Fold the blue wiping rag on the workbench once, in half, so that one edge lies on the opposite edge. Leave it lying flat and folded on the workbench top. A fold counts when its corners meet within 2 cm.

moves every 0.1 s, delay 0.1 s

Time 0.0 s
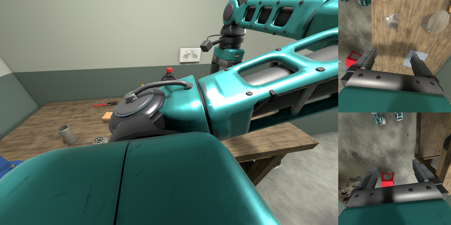C536 R571566244500600500483500599094e582512172 L543544356500600500483500599094e560500284

hold
R500502500 L500502500
R500509500e500509500 L500508500e500509500
R500517500e500517500 L500517500e500517500
R500523500e500522500 L500523500e500522500
R500526500e501524500 L500526500e501524500
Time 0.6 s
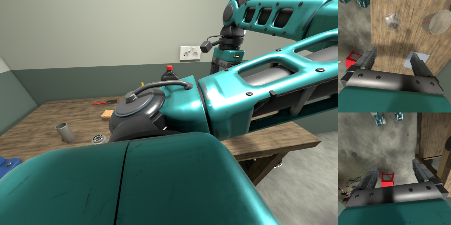C536 R571567244500600500483500599094e582512172 L543545356500600500483500599094e560500284

R500523500e500522500 L500524500e501522500
R500520500e500520500 L501521500e500520500
R500519500e500519500 L500519500e500519500
R500518500e500518500 L500517500e500518500
R500517500e500518500 L500517500e500518500
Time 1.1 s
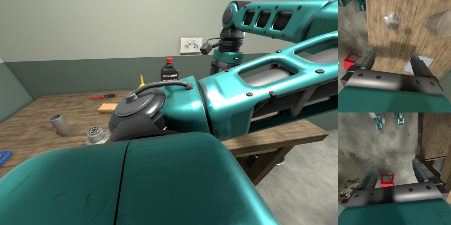C536 R571568244500600500483500599094e583513172 L543546356500600500483500599094e560501284

R500514500e499517500 L500515500e499517500
R500508500e499511500 L500508500e499512500
Le499503500
hold
hold
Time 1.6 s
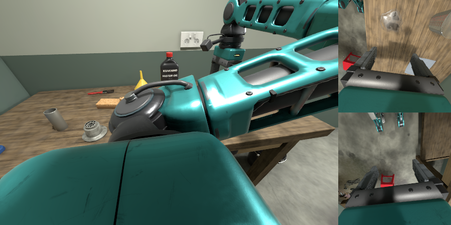C536 R571565244500600500483500599094e582512172 L543544356500600500483500599094e560500284

hold
L504503506501505502460
R500500500 L508505512503510503460
L513507518504514504460
L516508522504516505460
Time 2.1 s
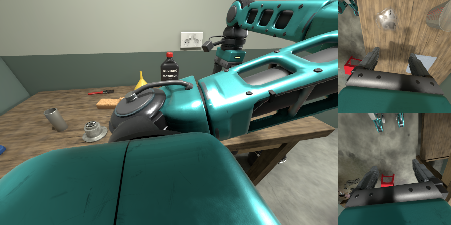C536 R571566244500600500483500599094e582512172 L547546360496600504497496600073e560502286

L517509524504516505460
L518510524504517505468
L518510524504517505500
L518509524504516505500
L518509524505516505500
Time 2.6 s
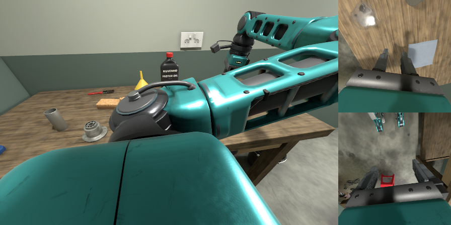C536 R571566244500600500483500599094e582512172 L556551373488598513528490595032e561507293

L518509524505517505500
L518510524504517505500
L518510524504517505500
L518510524505517505500
L518510524505516505500
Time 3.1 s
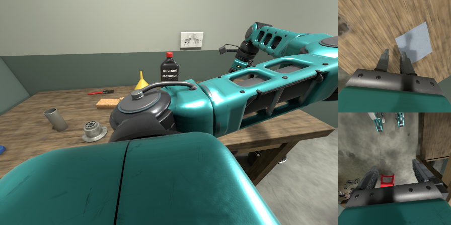C536 R571566244500600500483500599094e582512172 L567556387485595526559488580032e561513301

L518510524505516505500
L518510524504517505500
L518511523504517505500
L518512523504517504500
L519511523505517504500
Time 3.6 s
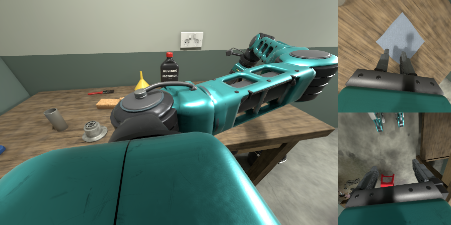C536 R571566244500600500483500599094e582512172 L577562400486592538582490557032e559519310

L518511524505516505500
L518512523505516505500
L518514523504517505500
L518515522504517505500
L516516520504516504500
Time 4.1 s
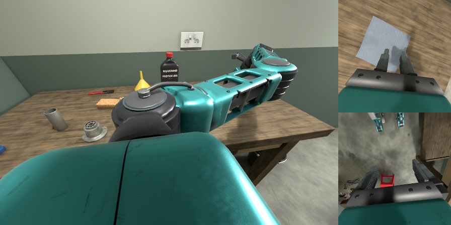C536 R571566244500600500483500599094e582512172 L586570412490587549596496527032e554525322

L512515515504515504500
L508512510504514504500
L505508505503509502500
L502505501501504501500
hold
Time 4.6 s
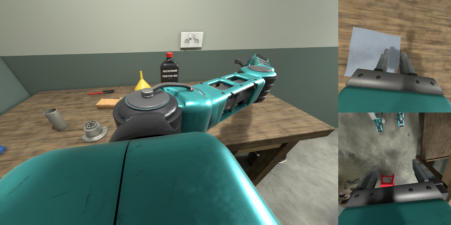C536 R571566244500600500483500599094e582512172 L590576417496584555600500507032e552529326

L500501500
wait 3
L500502500
L500504500
L500506500
L500506500
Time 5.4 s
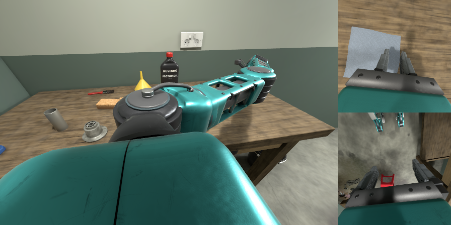C536 R571566244500600500483500599094e582512172 L590577417496584555600500507032e552530326

L501506500
L501505500
L500505500
L500506501
L500506501500499500500
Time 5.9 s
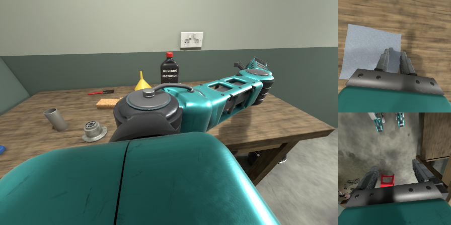C536 R571566244500600500483500599094e582512172 L591580417496584555600500507032e551532327

L500506500
L500505500
L501505500
L500505500
L500500500
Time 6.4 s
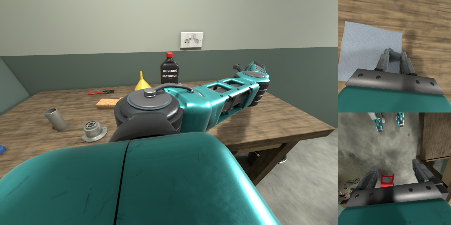C536 R571566244500600500483500599094e582512172 L591583417495584555600500508032e551533327

hold
hold
hold
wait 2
L500502499
L500503499500500500494
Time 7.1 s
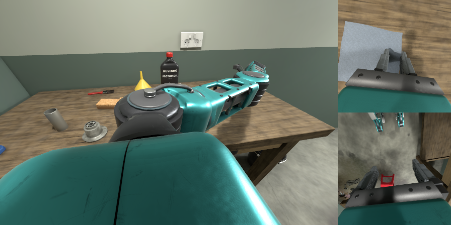C536 R571566244500600500483500599094e582512172 L591583417495584555600500508032e551533327

hold
L499503500500500500490
L498503500500500500490
L498503500499500500490
L498503500
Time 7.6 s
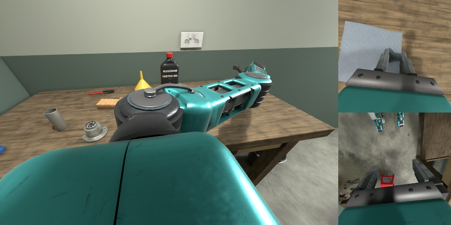C536 R571566244500600500483500599094e582512172 L591583417496583555600500508032e552533326

L498503500499500500490
L498503500500500501490
L498503500500500501490
L497503500500500500490
L498503500499500500492
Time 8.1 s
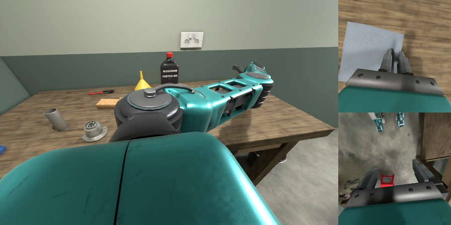C536 R571566244500600500483500599094e582512172 L590583417496583555600500508012e553533325

L499503500499500501494
L499503500500500501494
hold
hold
hold
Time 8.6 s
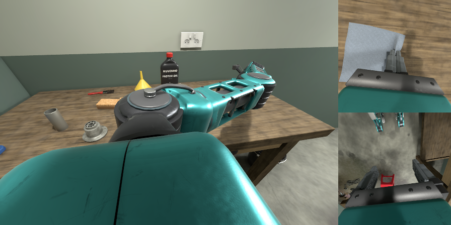C536 R571566244500600500483500599094e582512172 L590583417496583555600500508004e553533325

L499503500
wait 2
L498496500498499500500
L497489500
L494482501499499500495
L491479499500500499500
L487480499500500496500
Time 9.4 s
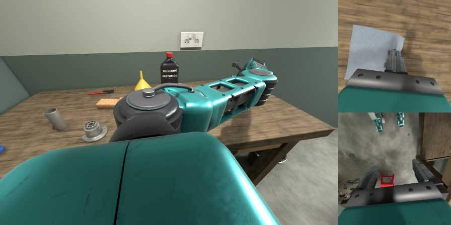C536 R571566244500600500483500599094e582512172 L588577417495584554600500509003e554529323

L483483498501500493500
L479487498501499489500
L477491498501499486500
L476497498501500484500
L477502498502500482500
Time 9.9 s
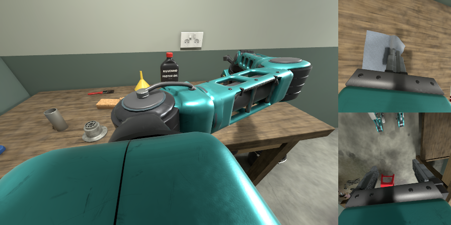C536 R571566244500600500483500599094e582512172 L577570416512583555598480509002e558518313

L479505498502500482500
L481508498501500483500
L484511498501500483500
L487511499502500483500
L490510500502500484500
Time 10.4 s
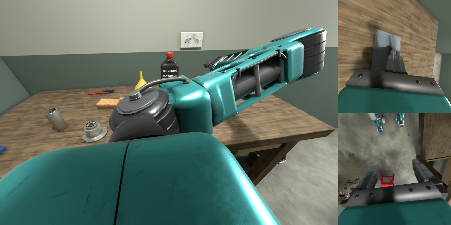C536 R571566244500600500483500599094e582512172 L567574415538572558585449508002e555509315

L493509500501500485500
L495508500501500489500
L497506500501500493500
L499503500
hold
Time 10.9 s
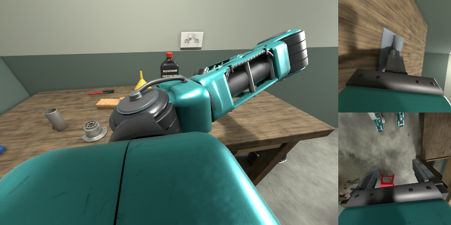C536 R571566244500600500483500599094e582512172 L564578415552562559573432507002e554511319

hold
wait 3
L498500499
L496500499500500500514
hold
hold
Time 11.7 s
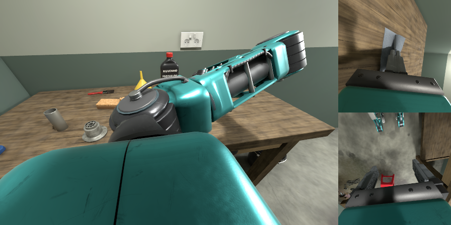C536 R571566244500600500483500599094e582512172 L563578415552562559573432507003e554511319

hold
hold
hold
L499499500500500500514
L497496497
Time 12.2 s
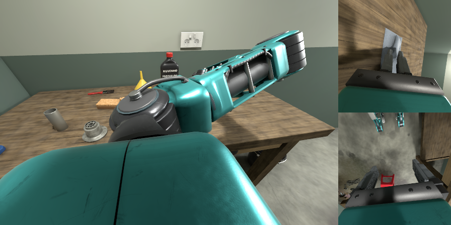C536 R571566244500600500483500599094e582512172 L563578415552562559573432507020e554511319

L494491493500500500515e499489496
L491484489500500501500
L488477484500500503511
L487471480499500506500
L489466477499500508500
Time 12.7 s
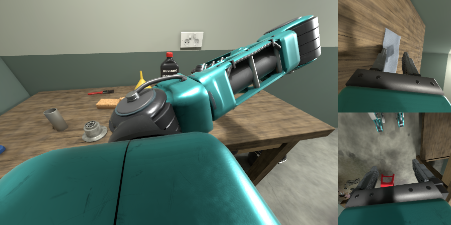C536 R571566244500600500483500599094e582512172 L558570409550563559575434507050e554502312

L491463476499500510500
L494464477499500511500e500476466
L497471482499500509500
L498480487499500507500
L499490493
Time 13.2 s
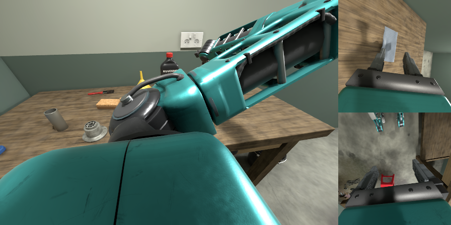C536 R571566244500600500483500599094e582512172 L554552397538572558585448508050e555492297

hold
hold
hold
hold
hold
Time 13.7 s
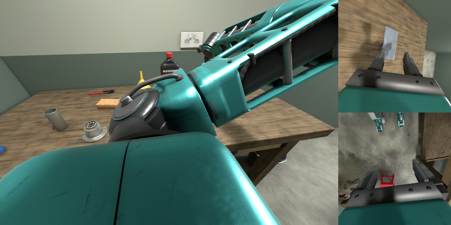C536 R571566244500600500483500599094e582512172 L554550396537573558586450508050e555492296

hold
hold
hold
hold
hold
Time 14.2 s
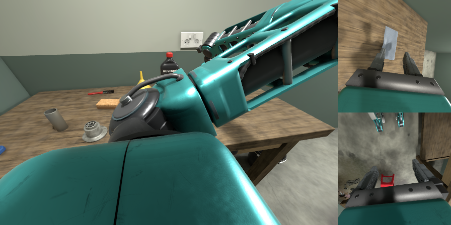C536 R571566244500600500483500599094e582512172 L554550396537573558586450508050e555492296

done
